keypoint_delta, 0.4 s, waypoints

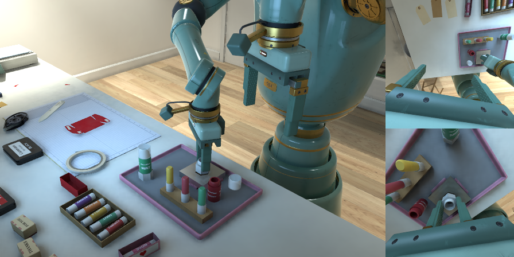R 30 507 729, 0 100 0, -25 0 97, 31. L 132 286 558, 0 100 0, -42 0 91, 110. Camera 1297, 0 50 87, 100 -1 0

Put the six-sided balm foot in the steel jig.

R499506501498499507502500492 L500500500
